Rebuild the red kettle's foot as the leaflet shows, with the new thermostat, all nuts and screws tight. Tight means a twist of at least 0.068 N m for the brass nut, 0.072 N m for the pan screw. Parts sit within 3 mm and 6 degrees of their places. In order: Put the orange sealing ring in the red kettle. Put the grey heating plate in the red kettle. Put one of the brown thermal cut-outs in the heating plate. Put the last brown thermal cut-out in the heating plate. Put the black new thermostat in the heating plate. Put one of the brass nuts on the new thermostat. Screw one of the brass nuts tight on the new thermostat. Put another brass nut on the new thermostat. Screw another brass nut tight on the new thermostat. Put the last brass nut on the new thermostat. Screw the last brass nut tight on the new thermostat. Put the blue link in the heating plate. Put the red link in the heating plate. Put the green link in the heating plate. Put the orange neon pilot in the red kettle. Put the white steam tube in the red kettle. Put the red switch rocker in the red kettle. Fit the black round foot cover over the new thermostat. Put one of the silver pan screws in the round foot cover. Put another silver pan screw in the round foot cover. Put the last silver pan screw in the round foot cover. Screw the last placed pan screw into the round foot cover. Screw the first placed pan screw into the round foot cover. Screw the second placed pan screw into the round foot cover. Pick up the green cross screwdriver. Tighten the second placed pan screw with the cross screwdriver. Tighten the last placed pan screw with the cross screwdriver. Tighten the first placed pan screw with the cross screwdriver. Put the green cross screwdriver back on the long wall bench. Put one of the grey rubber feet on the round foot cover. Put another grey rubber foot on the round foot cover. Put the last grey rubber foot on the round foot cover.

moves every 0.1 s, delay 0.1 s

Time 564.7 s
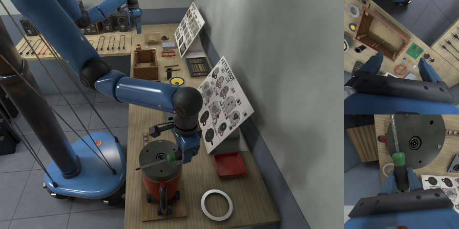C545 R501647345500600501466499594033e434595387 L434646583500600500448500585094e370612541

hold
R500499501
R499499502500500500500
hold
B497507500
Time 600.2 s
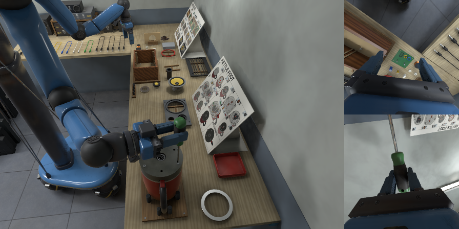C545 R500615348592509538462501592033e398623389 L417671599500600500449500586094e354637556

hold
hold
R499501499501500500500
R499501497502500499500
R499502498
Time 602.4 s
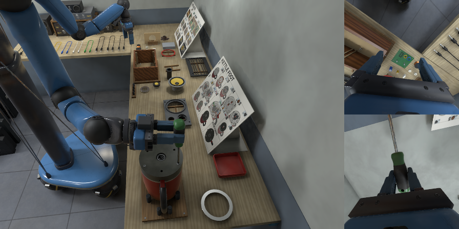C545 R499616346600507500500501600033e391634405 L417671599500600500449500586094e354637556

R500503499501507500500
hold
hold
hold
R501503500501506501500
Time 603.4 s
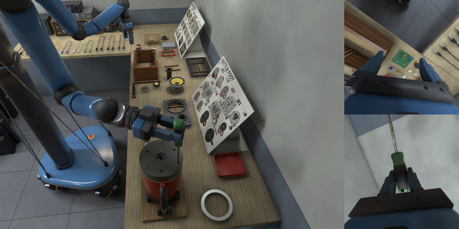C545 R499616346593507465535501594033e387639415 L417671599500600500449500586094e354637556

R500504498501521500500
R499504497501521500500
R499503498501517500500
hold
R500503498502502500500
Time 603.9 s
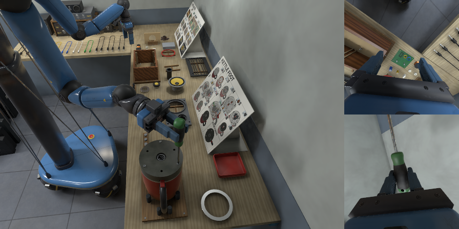C545 R499616345576507436564501577033e389639421 L417671599500600500449500586094e354637556

R500503498502496500500
R500503499501495500500
hold
hold
hold
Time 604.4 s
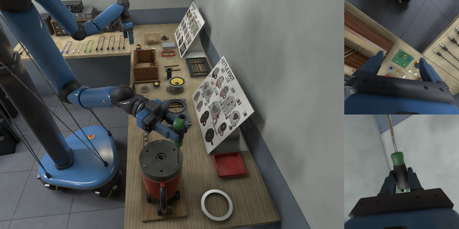C545 R499616345579507439561500579033e389639420 L417671599500600500449500586094e354637556

R501498500
R501495500
R500491500
R499490501500498500500
R497493506500491501500
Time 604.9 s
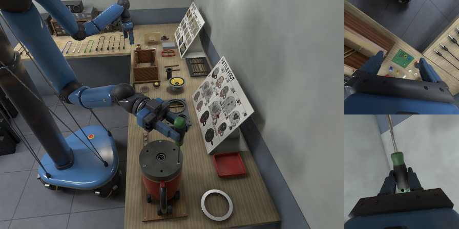C545 R499615345579508439561500579033e389639420 L417671599500600500449500586094e354637556

R494497511501484502500
R491498516501480501500
R487497522500477500500
R484497526500475500500
R481496531500472500500
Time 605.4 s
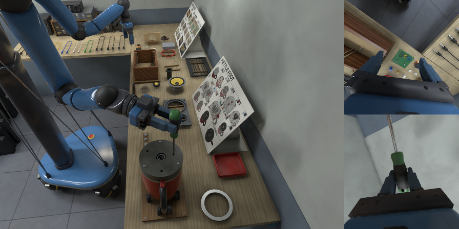C545 R495613352593510465535500593033e384640419 L417671599500600500449500586094e354637557

R478496536500468499500
R480496533500468499500
R485497524500472499500
R491499514500482500500
R496501505500492500500
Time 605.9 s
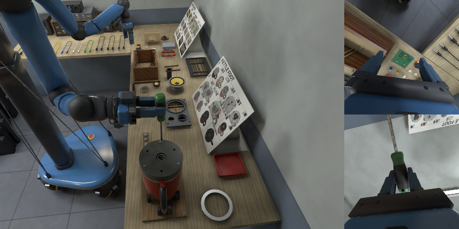C545 R485611369598509518482500598033e382640414 L417671599500600500449500586094e354637557

hold
R500500500
hold
hold
hold
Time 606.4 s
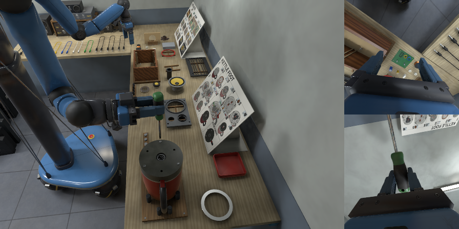C545 R484611370596509525475500597033e382639412 L417671599500600500449500586094e354637556

R499503500
R499506500
R499507500
R499506501501501500500
R499504501
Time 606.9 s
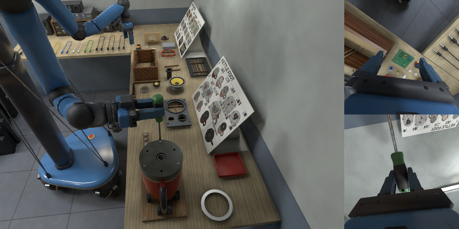C545 R484614370596509525475500597033e382639413 L417671599500600500449500586094e354637556

hold
hold
R500500500
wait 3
R500500500
R500501499
R500501499
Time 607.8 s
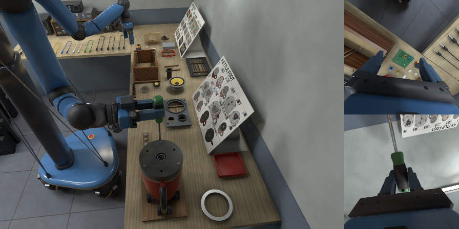C545 R484615370597509524476499597033e381640414 L417671599500600500449500586094e354637556

R500501500
R500501500
R500501500
R499501500
R499501500
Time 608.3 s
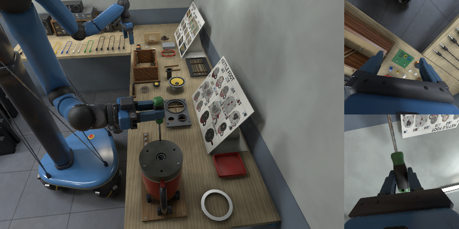C545 R484615370597509524476499597033e381640414 L417671599500600500449500586094e354637556

R500501500
R500501500
hold
hold
R500501500500504500500
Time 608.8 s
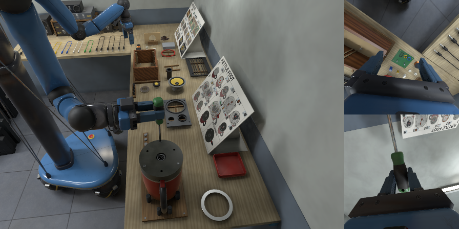C545 R484616370597509524476499597033e381640414 L417671599500600500449500586094e354637556

R500502499500512500500
R500502499500518500500
R500502499500519500500
R501502498501519500500
R501503497502520500500
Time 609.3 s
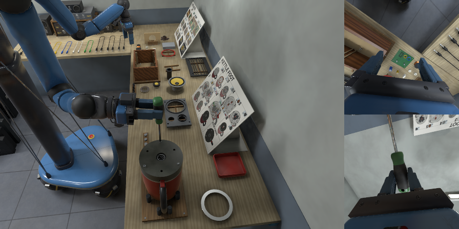C545 R484616369600508499501501600033e376642422 L417671599500600500449500586094e354637556

R500503497502521500500
R499503498501521500500
R499503498501521501500
R500503498502521501500
R499504498502521500500
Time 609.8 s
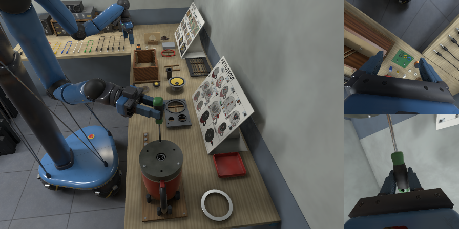C545 R484616368592509463537501593033e370644431 L417671599500600500449500586094e354637556

R499504498501521500500
R499503498501516500500
R499503498502509500500
R500503498502502500500
R500503499502497500500
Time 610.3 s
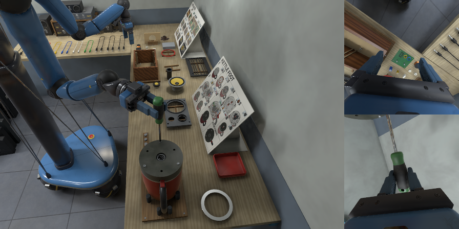C545 R483616368581508442558500581033e370644433 L417671599500600500449500586094e354637556

R500502500501495501500
hold
hold
hold
R500500500 L500498500
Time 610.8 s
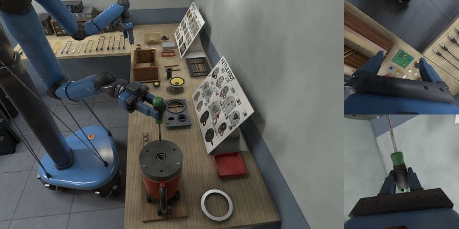C545 R483616368584508446554500584033e369644433 L417671599500600500449500586094e354637557

R500495500e500493500 L500492500e500493500
R500486500e500484500 L500484500e500484500
R500477500e501479500 L500478500e500479500
R499473500e502479499 L499475500e501479501
R499475500e501480499 L499477500e501480500
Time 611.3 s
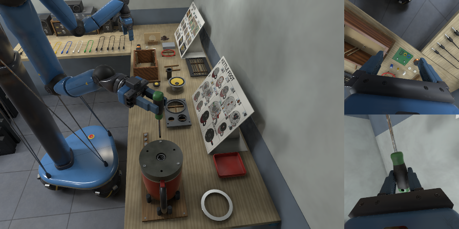C545 R484609368584509446554500584033e370638433 L417663599500600500449500586094e354631557

R500479500e500480500 L500479500e500480500
R501479500e500480500 L500480500e500480500
R500480500e500480500 L500480500e500480500
R500480500e499480500 L500481500e500480500
R499480500e499480501 L500481500e500480500
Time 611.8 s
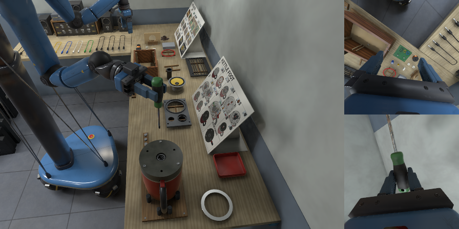C545 R484597368584509446554500584033e370627432 L417651599500600500449500586094e354620557

R499484500e498480501 L500484500e499481499
R500491500e497485502 L500491500e498486499
R500498500
hold
hold
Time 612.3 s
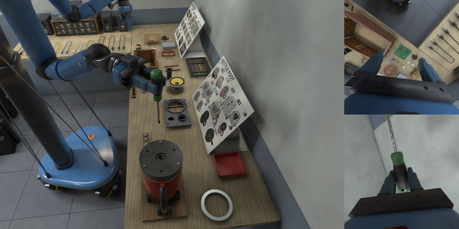C545 R483592368584509446554500584033e369619433 L417646599500600500449500586094e354611556

L500499500
hold
R500507498503500504500
R502519494508500512500
R503527490511500517500
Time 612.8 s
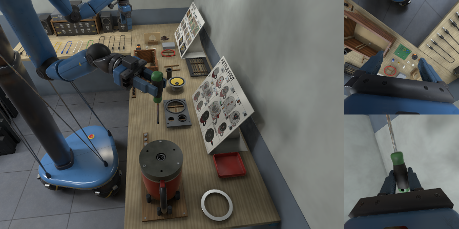C545 R484594367583515446554499584033e370619433 L417646599500600500449500586094e354612556

R503530490512500518500
R503530491512501518500
R502529491512501518500
R501528491512500518500
R500528491512500518500
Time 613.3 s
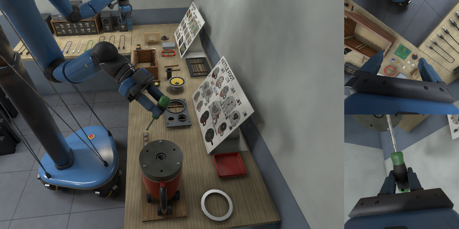C545 R485611362571553454555499583033e381617426 L417646599500600500449500586094e354612556

R500528492512500518500
R501528492512500518500
R501528492511501518500
R500527492511501517500
R500526492512500517500
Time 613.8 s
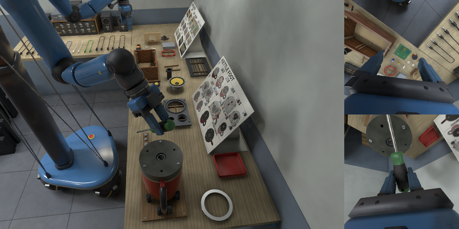C545 R486627357547583469556499583033e395611416 L417646599500600500449500586094e354612556

R500526493512500518500
R499525493512500518500
R499525492512500518500
R499523492511501517500
R499522494510501516500
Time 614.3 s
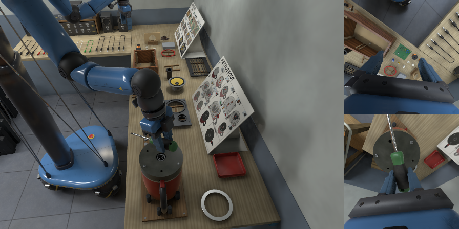C545 R486642353516598491557499582033e410599404 L417646599500600500449500586094e354612556

R499517496508500513500
R499508498504500507500
hold
hold
hold
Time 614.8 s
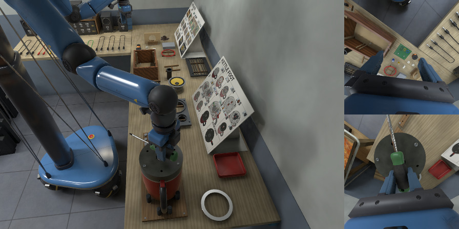C545 R486648351500600500557500582033e420588397 L417646599500600500449500586094e354612556

hold
R500488500
R499480503501498500500
R492487521501492500500
R484499540500486500500
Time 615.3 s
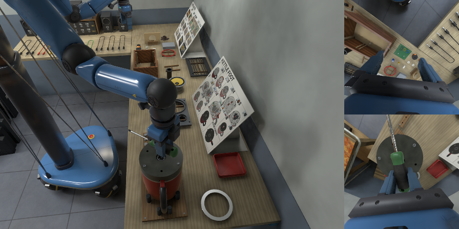C545 R485643352501600500555499584033e419588397 L417646599500600500449500586094e354612556

R481504549499482500500
R481505550500481501500
R481507549501482501500
R482509548501482501500
R483516545500482501500
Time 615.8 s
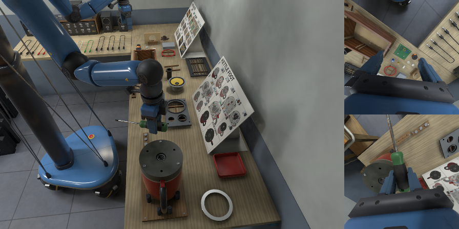C545 R475646379501600500525500597033e407604413 L417646599500600500449500586094e354612557

R484522543500483500500
R484525543501484500500
R484525543501485500500
R484525542500485500500
R484526542500484500500
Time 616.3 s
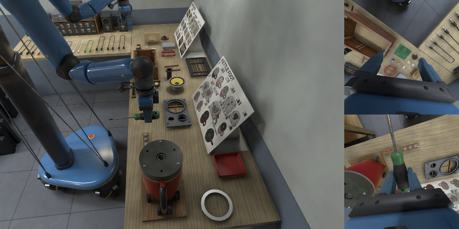C545 R467658403501600500493500600033e393614426 L417646599500600500449500586094e354612556

R484526542500484500500
R484526541501484500500
R485526541501484500500
R485526541500485500500
R484525542500485500500
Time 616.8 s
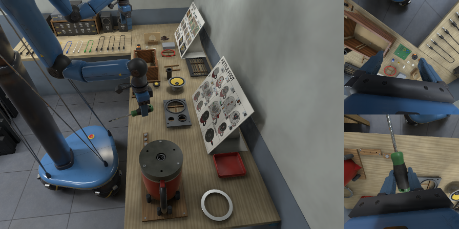C545 R458673426500600500463500593033e379618434 L417646599500600500449500586094e354612556

R485523539501486500500
R490514523501491500500
R496504507
R500500500
hold
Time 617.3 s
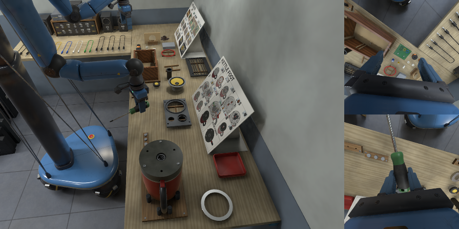C545 R453681439501600501448500585033e373619436 L417646599500600500449500586094e354612556

B500499500
R500499500 B504491500
B511478501
B517465502
R505503496500500501500 B519459502
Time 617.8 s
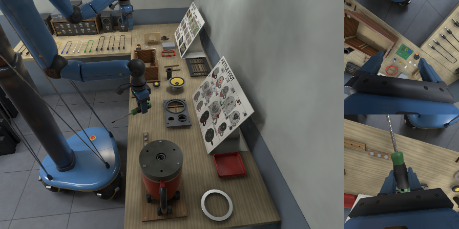C545 R457680436501600500448501585033e377619433 L421646595501600499449501586094e357612553

B518461501
B514470500
B507484500
hold
hold
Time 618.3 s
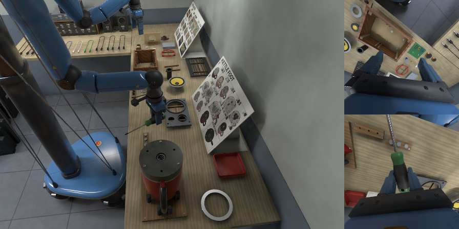C545 R473682421500600501448499585033e391619420 L436646580499600501448499586094e371612540

hold
hold
hold
hold
hold
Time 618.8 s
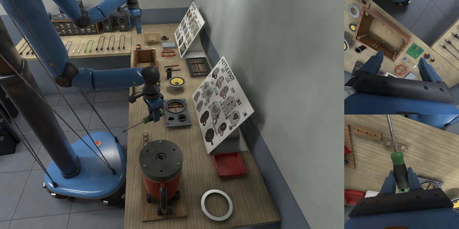C545 R471681423501600500448500585033e390619420 L434646583500600500448500586094e371612540

hold
hold
R487499518500488500500
R478503533500476500500
R474504538500472500500
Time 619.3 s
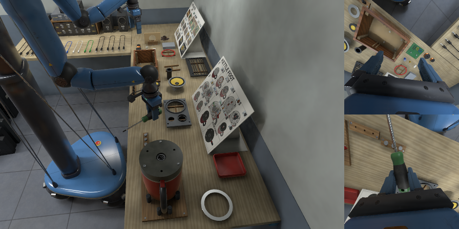C545 R467681429501600500437500578033e389619420 L434646583500600500448500586094e371612540

R474503538500472501500
R473503539500472501500
R473503540500472500500
R474506538500474500500
R476509534501476500500
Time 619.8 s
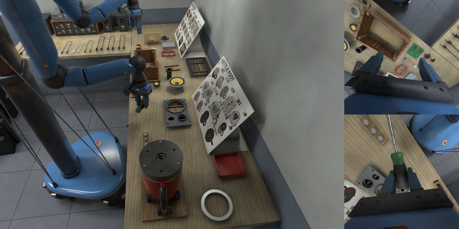C545 R453683450501600499406501535033e380619419 L434646583500600500448500586094e371612540

R479518531501477501500
R481526528500478501500
R481530528500479500500
R482529527501481500500
R489517517501488500500
